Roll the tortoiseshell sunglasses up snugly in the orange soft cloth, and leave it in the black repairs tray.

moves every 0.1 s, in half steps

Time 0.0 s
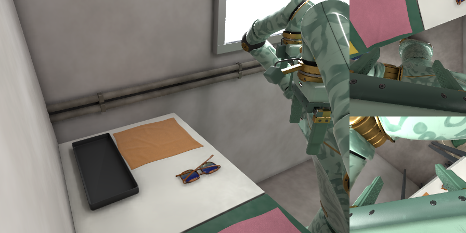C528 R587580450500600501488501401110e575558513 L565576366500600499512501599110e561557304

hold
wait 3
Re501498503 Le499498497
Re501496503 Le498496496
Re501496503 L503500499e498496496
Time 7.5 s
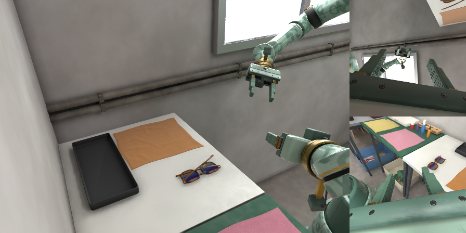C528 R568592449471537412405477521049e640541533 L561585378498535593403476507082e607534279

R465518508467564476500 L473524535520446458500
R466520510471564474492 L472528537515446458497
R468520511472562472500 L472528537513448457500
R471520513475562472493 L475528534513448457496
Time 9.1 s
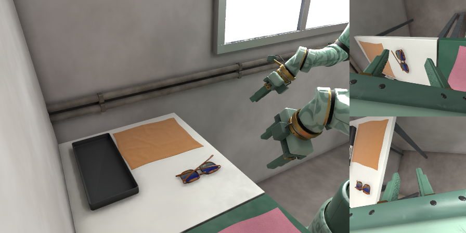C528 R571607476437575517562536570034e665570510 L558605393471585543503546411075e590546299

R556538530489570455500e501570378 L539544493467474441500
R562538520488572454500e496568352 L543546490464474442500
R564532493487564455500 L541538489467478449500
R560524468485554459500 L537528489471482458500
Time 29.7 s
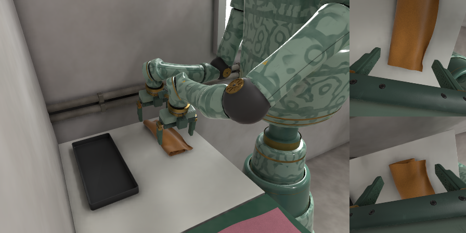C528 R473624484489597524591500541108e542582504 L494623443489596524591500542108e532554367

hold
R505524503 L503526502
R509548505 L505548503
R507548504 L504548505
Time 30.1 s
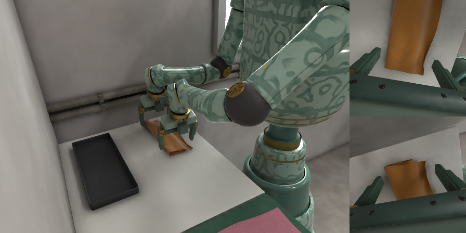C528 R474631484489597524591500542108e542582507 L494630444489597524591500542108e534557369

R502534501500500500475 L502536501500500500475
R498518499 L499518497
R497506498500500500460 L497506498500500500460
R497502498500500500490 L498502499500500500490
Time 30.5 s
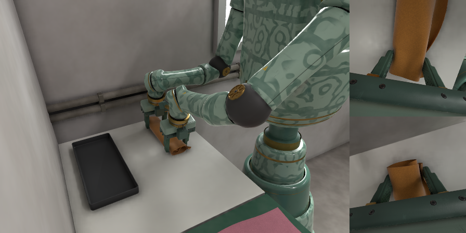C528 R474634484489596524591500542063e542582508 L493633443489597524591500541062e535558371

R496502500500500500490 L500502500500500500490
R494502499500500500490 L495502497500500500490
R492502498500500500490 L492502498500500500490
R492502498498500499490 L490502497500500500490
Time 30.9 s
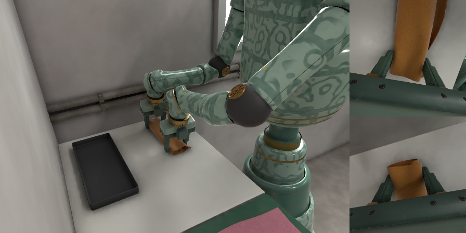C528 R473634483489597524591500542052e541582508 L493633443489597524591500541047e535558371

R494502499500500500490 L492502498500500500490
R494500499500500500490 L494500499500500500490
R496498500500500500490 L494498499500500500490
R497496498500500500490 L496496500500500500490
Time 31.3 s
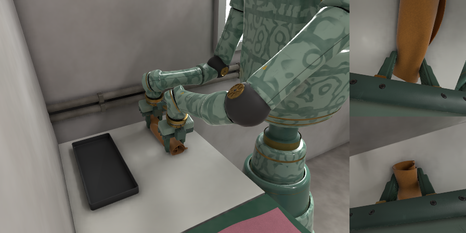C528 R472634483489597524591500542031e540581508 L492633442489597524591500542040e534558371

R498490499500500500490 L498492499e492490498
R498484499500500500490 L501484498500500500490
R497480501500500500490 L499478497500500500490
R496470500500500500490 L498470496500500500490
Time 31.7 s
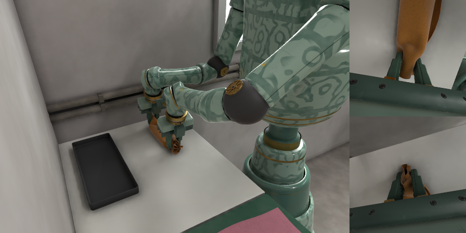C528 R471630483489597524591500542011e539581507 L492629442489597524591500541019e533556370

R496464500500500500491 L496464495500500500490
R497474498500500500494 L497474498500500500490
L500492500500500500493
hold
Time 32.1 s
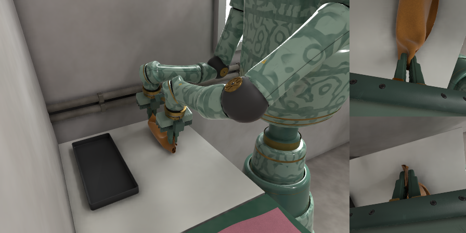C528 R471626483489597523591500542005e539581505 L491625442489597524591500541007e532554368

hold
R502498501
R502498501500500500490
hold
R500500500
hold
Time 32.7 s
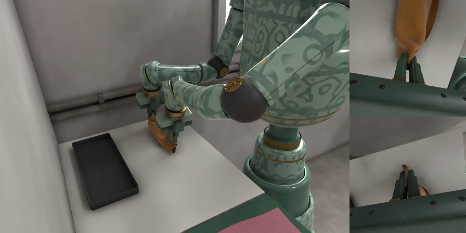C528 R471626483490597523591500542005e539581505 L491625442489597524591500541007e532554368

R498498499499500502500 L498496499
R483482485495498504500 L481480484495498504500
R464462467491496508500 L456460465489496507500
R441460450485496514500 L434458446483494513500
